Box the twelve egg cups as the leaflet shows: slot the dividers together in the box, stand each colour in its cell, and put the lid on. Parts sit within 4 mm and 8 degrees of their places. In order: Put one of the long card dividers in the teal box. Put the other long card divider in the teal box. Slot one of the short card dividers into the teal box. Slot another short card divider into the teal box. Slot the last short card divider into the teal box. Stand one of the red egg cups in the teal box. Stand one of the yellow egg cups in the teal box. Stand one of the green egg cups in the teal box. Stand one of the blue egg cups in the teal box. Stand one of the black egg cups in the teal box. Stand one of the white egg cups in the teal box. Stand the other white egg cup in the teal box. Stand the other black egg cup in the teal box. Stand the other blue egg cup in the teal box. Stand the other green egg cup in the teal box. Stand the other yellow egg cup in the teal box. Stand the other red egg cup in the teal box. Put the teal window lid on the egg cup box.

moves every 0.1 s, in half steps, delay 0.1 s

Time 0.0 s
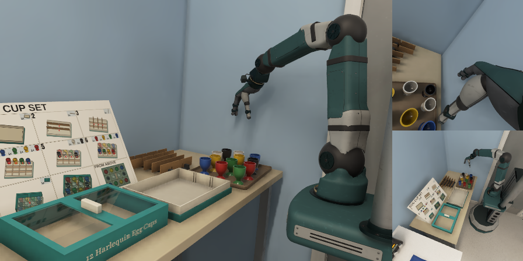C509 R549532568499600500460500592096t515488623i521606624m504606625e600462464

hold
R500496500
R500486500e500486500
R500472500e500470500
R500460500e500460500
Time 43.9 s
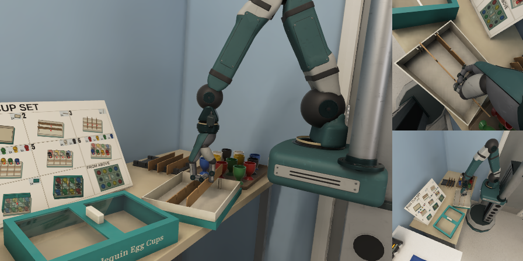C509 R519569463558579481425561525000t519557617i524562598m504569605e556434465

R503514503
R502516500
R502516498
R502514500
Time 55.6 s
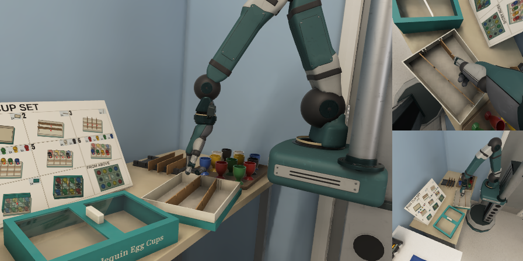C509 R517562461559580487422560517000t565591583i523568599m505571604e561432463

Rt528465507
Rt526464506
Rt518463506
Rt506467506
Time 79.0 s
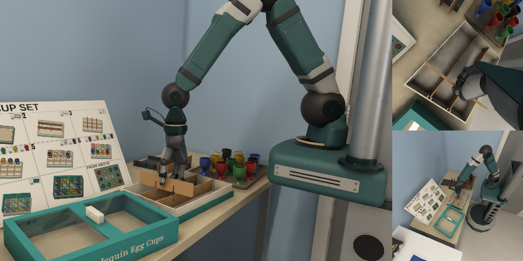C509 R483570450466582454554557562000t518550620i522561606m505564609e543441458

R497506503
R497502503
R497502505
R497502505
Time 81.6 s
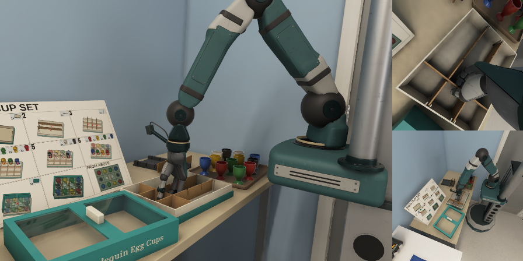C509 R483581450460579454550561561007t515539624i522560605m505564610e537445458

Rt500503499
hold
Rt501503500
hold
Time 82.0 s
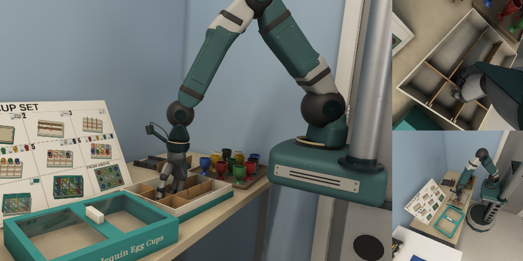C509 R483581450460579454550561561006t515542624i522560605m505564609e537445458

hold
R500492500
R502482500
R502466500
R500454500
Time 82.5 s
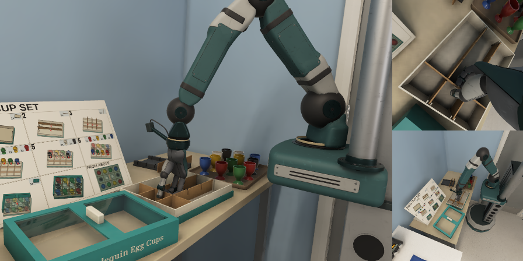C509 R483578450460579454550561561005t515542624i522560605m505564609e538444458

R499458506500498500500
R499470515500494500500
R499484531500486500500
R498494548500480500500
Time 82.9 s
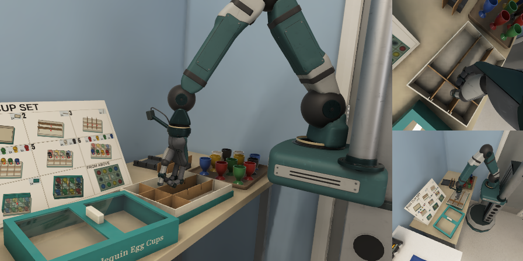C509 R483570452461579452547561563005t516542624i522560605m505564609e544440459

R496498556502476500500
R495500561502474500500
R497498560502474500500
R499496560500472500500
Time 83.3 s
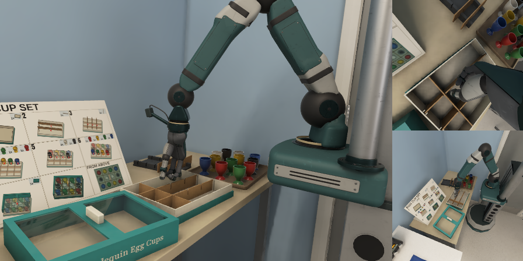C509 R482569466472579446534561572005t516542624i522560605m505564609e544440466

R499496560500472500500
R499496560500472500500
R497498560500472500500
R499500560500470500500
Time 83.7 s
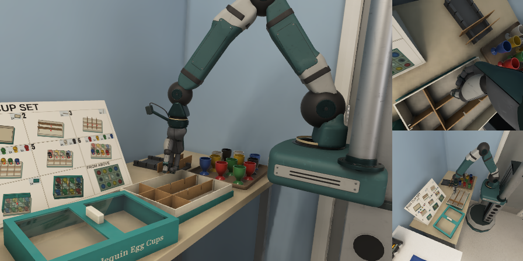C509 R483569479484580442518560578005t516542624i522560605m505564609e544441472

R497500558500470500500
R496500556500470498500
R497500558500468500500
R497498560500468500500
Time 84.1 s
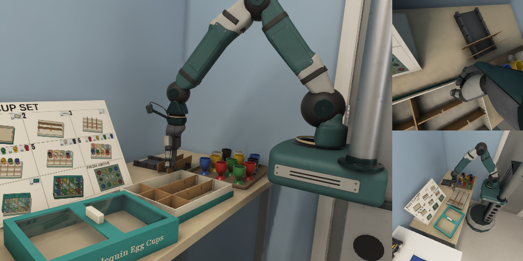C509 R482569489497580440502560580005t516542624i522560605m505564609e542443477

R499498560500468500500
R497500560500468500500
R497502558500466500500
R497500558500466500500
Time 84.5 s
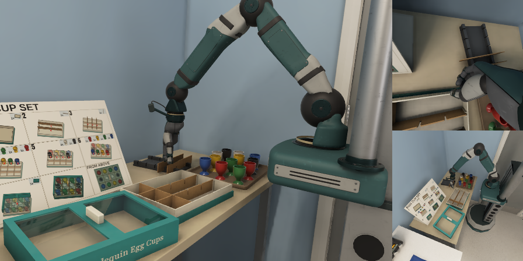C509 R482569502512580441483560578005t516542624i522560605m505564609e541446484

R499502560500466500500
R499502560500464500500
R497502558500464500500
R496500556500464500500
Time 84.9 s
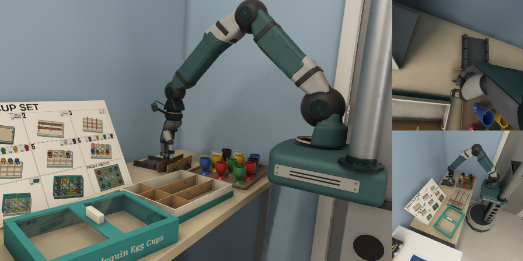C509 R482569515528580447463560571005t516542624i522560605m505564609e539450490

R496498556500464500500
R496498556500462500500
R496498556500462500500
R498500556500462500500
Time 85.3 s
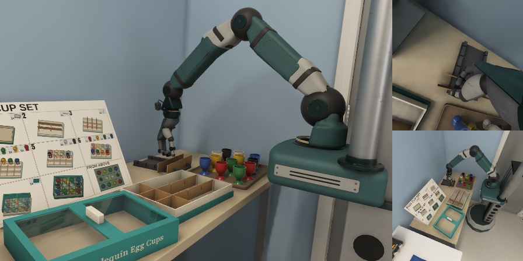C509 R482569528542580456445560558005t516542624i522560605m505564609e537455496

R500500553500462500500
R497498550500466500500
R498500537500474500500
R499500523500484500500
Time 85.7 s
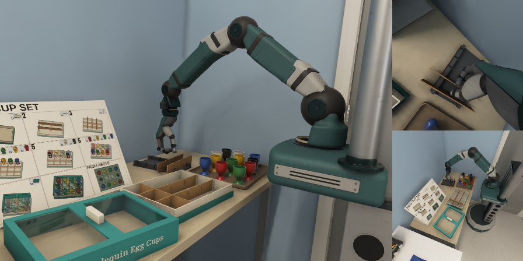C509 R482568540552580469432560541005t516542624i522560605m505564609e536460502

R500500510500492500500
hold
hold
hold
R502514500
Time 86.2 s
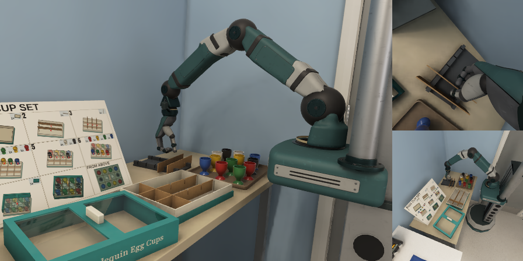C509 R482568542553580471430560538005t516542624i522560605m505564609e535462503

R504528499
R504536499
R502534500
R500532500
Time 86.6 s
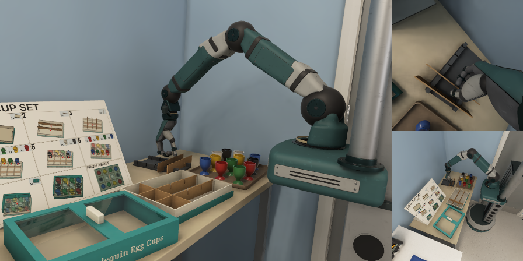C509 R483574542553580471430561538005t516542624i522560605m505564609e534465505

R500530498
R502518498
R503508497
R503502497
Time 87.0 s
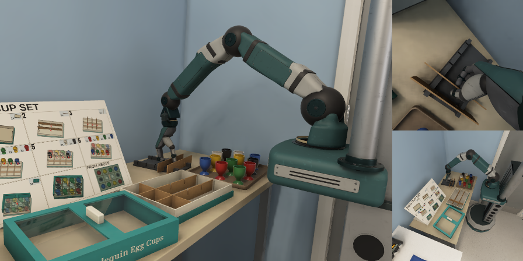C509 R483579541553580471430561538005t516542624i522560605m505564609e533466506

hold
hold
Rt502507497
Rt503513495
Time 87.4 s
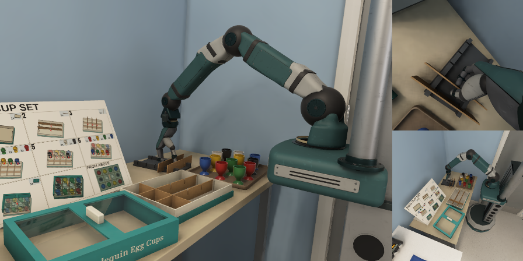C509 R483580541553580471430560538004t516543623i522560605m505564609e533466505

Rt503513494
Rt503513494
Rt502513493
hold
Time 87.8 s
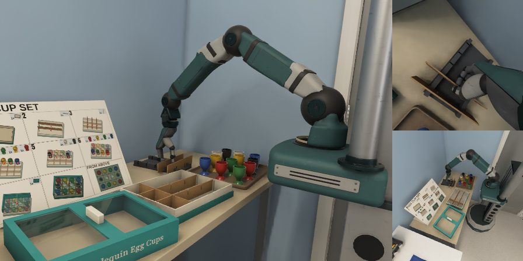C509 R483579541553580471430560538000t518551620i522561605m505565609e533466505

Rt502512493
R500502500
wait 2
R500494500
R500484500
R500470500
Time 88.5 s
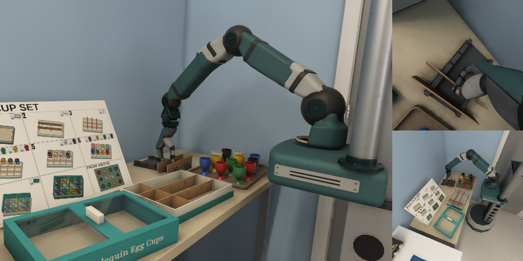C509 R483579541553580471430560538000t518552619i522562605m505565609e533466505

R502458500
R502454498500502500500
R502456491500504500500
R503464475500510500500
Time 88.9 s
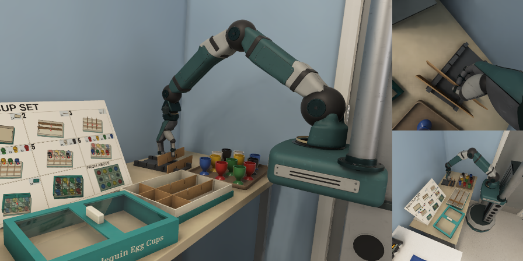C509 R483570541553580471430560538000t518552619i522562605m505565609e536460503

R505472456500518500500
R508480435500526498500
R513484419500532498500
R515482413500534498500
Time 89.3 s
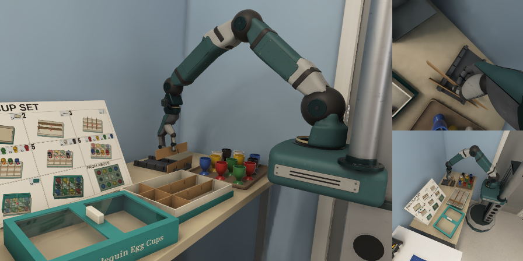C509 R484565532549580465435560547000t518552619i522562605m505565609e538454498

R513480413500534498500
R509480410500534498500
R507482410499534496500
R510486416499534496500
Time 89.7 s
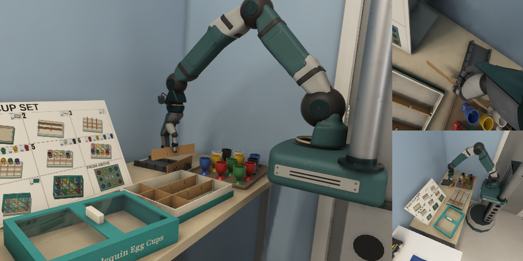C509 R487561512539579453450561561000t518552619i522562605m505565609e543445487

R512494426500536498500
R511500440500538498500
R508504455500538498500
R507506466500538498500
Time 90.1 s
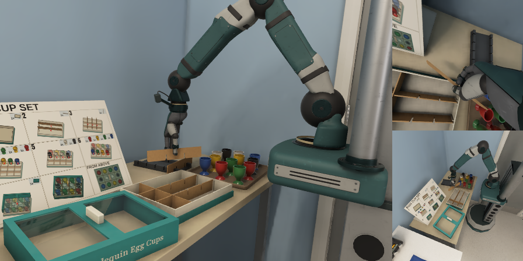C509 R489560494524579443472562574000t518552619i522562605m505565609e548440478

R508508470500536498500
R506506470500534498500
R505506468500534498500
R507508468502534498500
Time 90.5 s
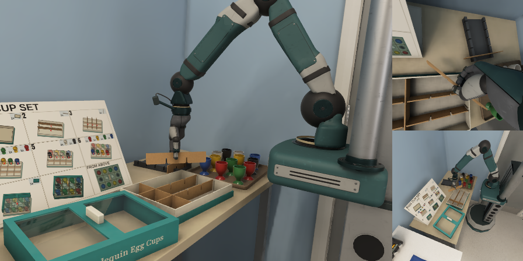C509 R489561487509579439493561579000t518552619i522562605m505565609e549439475

R507508466502534498500
R507508466502534498500
R505506468502534498500
R507508468502532498500
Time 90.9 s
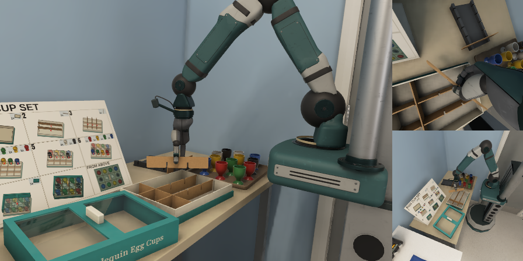C509 R490563480497579439512561579000t518552619i522562605m505565609e549438473

R507510468502532498500
R507510466502532498500
R505508466502530498500
R505506466502530498500
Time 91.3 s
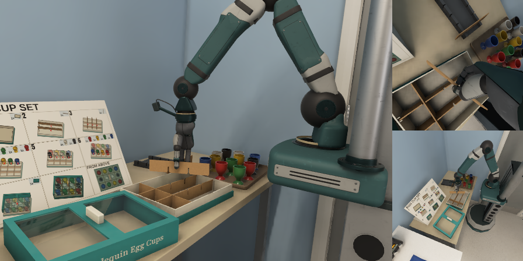C509 R491565472482580443534559573000t518552619i522562605m505565609e549437468

R505506468502530500500
R508506470502528500500
R508506472502526498500
R503506479502520498500
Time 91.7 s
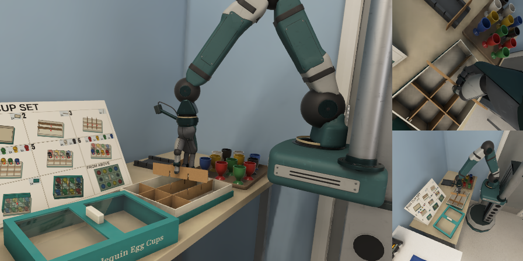C509 R492566466471582450550557565000t518552619i522562605m505565609e550437465

R501504487500512500500
R501502494
R500500498500502500500
hold
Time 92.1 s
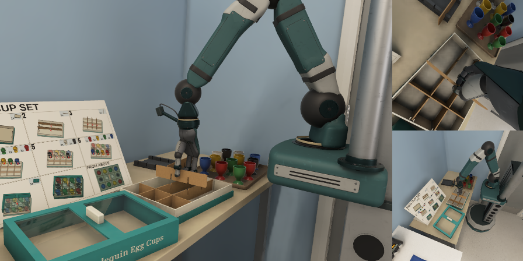C509 R492567463467582453555557561000t518552619i522562605m505565609e549437464

hold
R501504504500498500500
R501508506500496502500
R499508504
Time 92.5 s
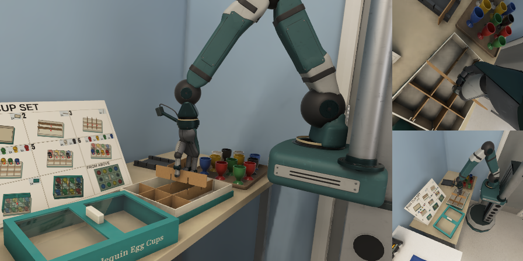C509 R492568463468582453555557562000t518552619i522562605m505565609e549437464

R500508502500498502500
R500512500500498502500
R500516500
R500512500
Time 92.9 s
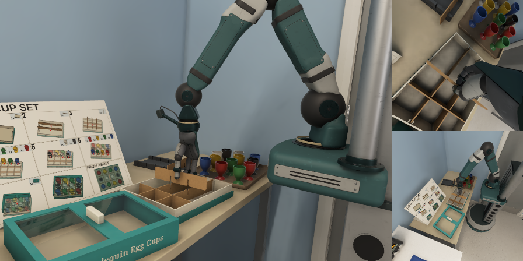C509 R492570464467582452553558562000t518552619i522562605m505565609e547438464

R500506502
R499504504
R497502505
R497502503
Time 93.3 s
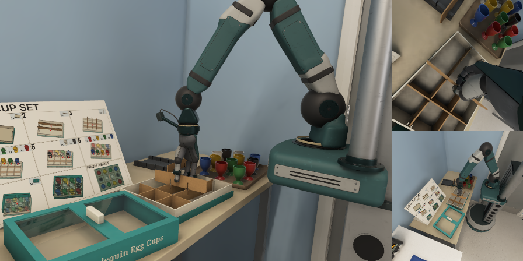C509 R492572464467582452553558562000t518552619i522562605m505565609e546439465

R497504503
R497510503500500502500
R498514500501500504500
R503514497501500506500
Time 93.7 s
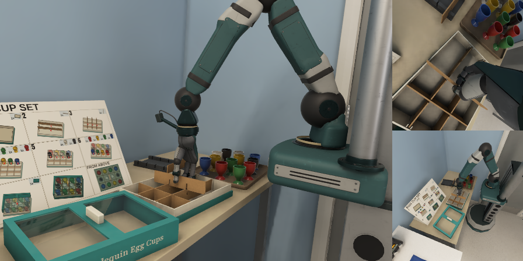C509 R491573465467581452552558562000t518552619i522562605m505565609e545440465

R507514494500500508500
R505516495500500508500
R503516497501500506500
R502510498
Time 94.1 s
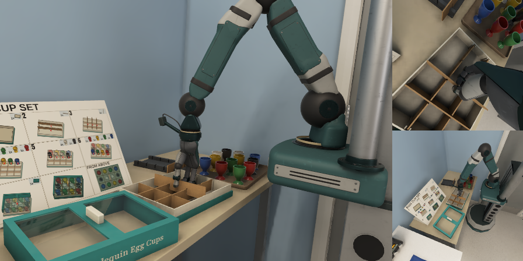C509 R491576464462580453549561563000t518552619i522562606m505565609e543441465

R500502500500500502500
hold
hold
R500508500
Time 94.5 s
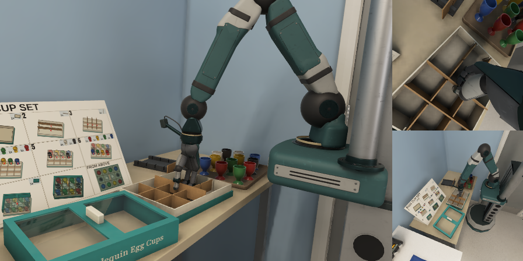C509 R492577464461579453548561563000t518552619i522562606m505565609e543441465

R500516500
R498516500
R500512500
hold
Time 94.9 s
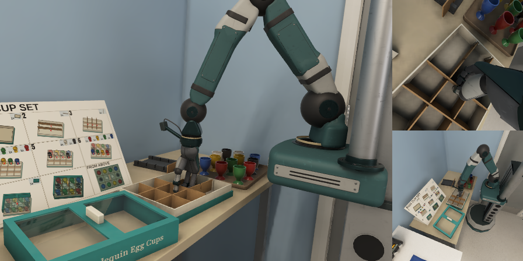C509 R491580464461579453548561563000t518552619i522562605m505565609e541442465

hold
Rt498490504i500499500m500499500
Rt497486505m500499500
Rt497486505i500501500m500501500
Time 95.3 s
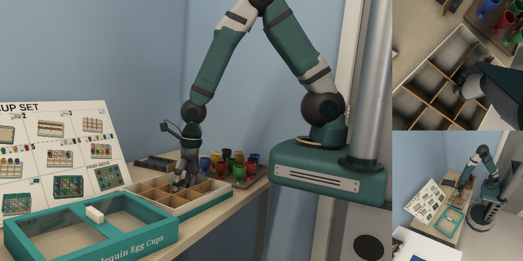C509 R492580464461579453548561563002t517545622i522561605m505564609e541442465

Ri500501500m500501500
Rt500499500
Rt500503499
hold
R500500500
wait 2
R500490500
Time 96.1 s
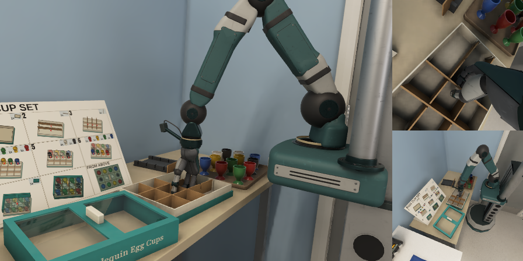C509 R491580464461579453548561563008t515541624i522562605m505565609e540443465

R500480500
R502464500
R504454501
R503456505500498500500
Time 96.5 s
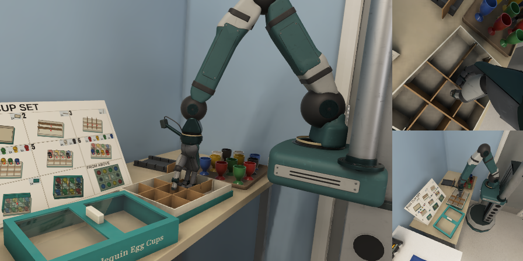C509 R491576464461579453548561563008t515541624i522562605m505565609e544440465

R501466512500494498500
R497482525500486498500
R496492538500480500500
R496498548500476500500
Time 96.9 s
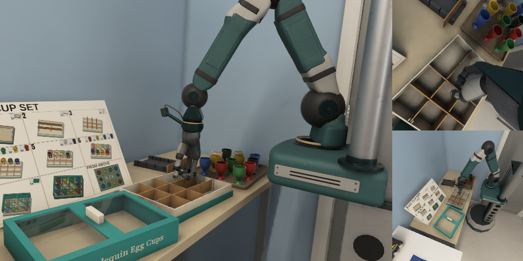C509 R492569466464579451545561565008t515541624i522562605m505565609e550437466

R497498552500474500500
R499500551500472500500
R498502548500472500500
R500502547500472500500
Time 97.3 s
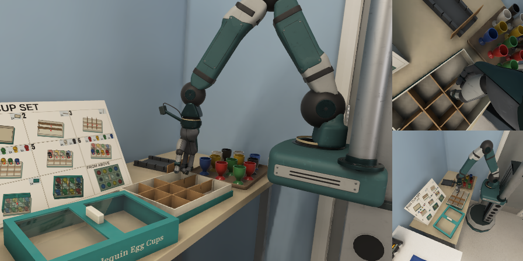C509 R492568477474580445532560573008t515541624i522562605m505565609e550437471

R501502549500470500500
R501500551500470500500
R499498549500470500500
R496500546500470500500
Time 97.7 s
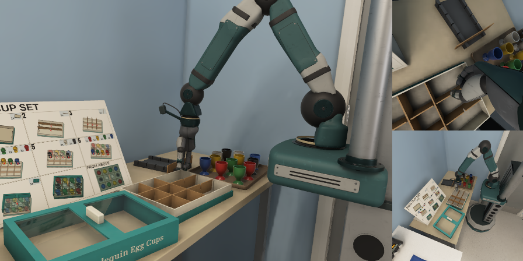C509 R492569488489580441513560579008t515541624i522562605m505565609e548439478

R496500546500470500500
R496500546500470500500
R495500544500468500500
R495500544500466500500
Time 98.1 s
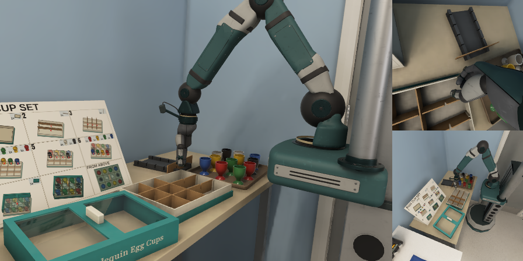C509 R492569498503580440495560580008t515541624i522562605m505565609e546442483

R497500544500466500500
R500498545500468500500
R498498546500466500500
R498498546500466500500
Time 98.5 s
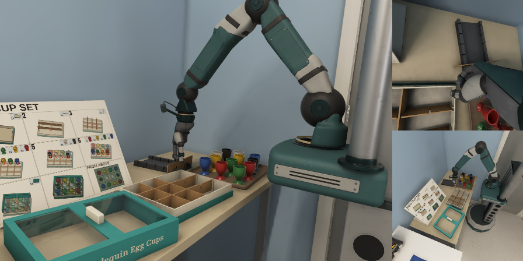C509 R492568507516580442478560577008t515541624i522562605m505565609e545444486

R496498546500466500500
R496500546500464500500
R494500546500464500500
R496500546500464500500
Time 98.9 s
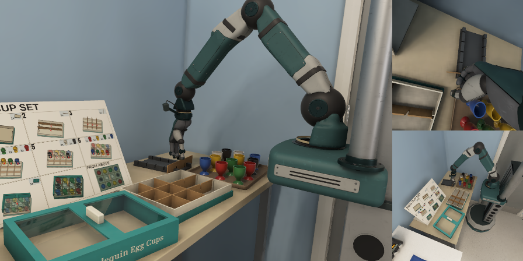C509 R492568517531580449458560568008t515541624i522562605m505565609e544447491

R496498546500462502500
R498498548500462500500
R498498546500464500500
R497498544500464500500
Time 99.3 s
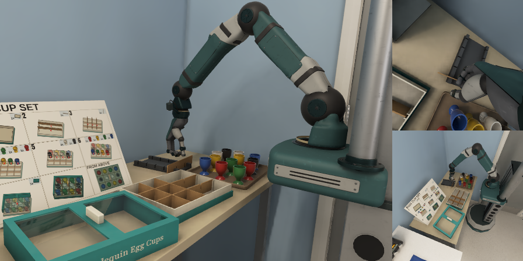C509 R492568529546580461439560552008t515541624i522562605m505565609e541452498

R498498539500466500500
R500498529500474500500
R500498516500484500500
R499500506500492500500
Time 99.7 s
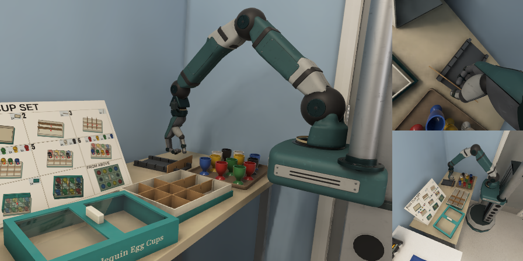C509 R492567537553580472430560537008t515541624i522562605m505565609e541454500

hold
hold
hold
R502514500500502500500
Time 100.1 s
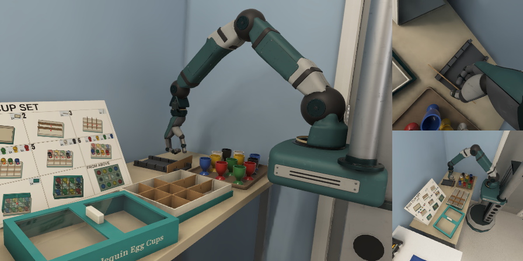C509 R492568537554580473429560536008t515541624i522562605m505565609e540454500

R504528499500504500500
R504536501500504500500
R502538502
R500536500
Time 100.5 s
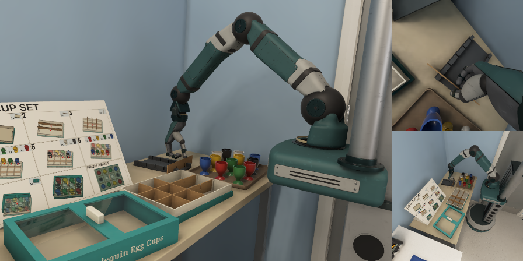C509 R492574537554580472430561537008t515541624i522562605m505565609e539457502

R500528498
R503518497
R507510496
hold
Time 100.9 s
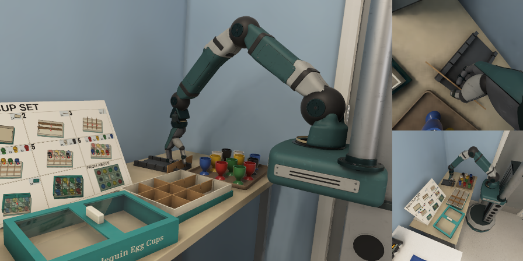C509 R493579537553580472430560537008t515541624i522562605m505565609e537460503

R502500500
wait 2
Rt503513495
hold
Rt503513494
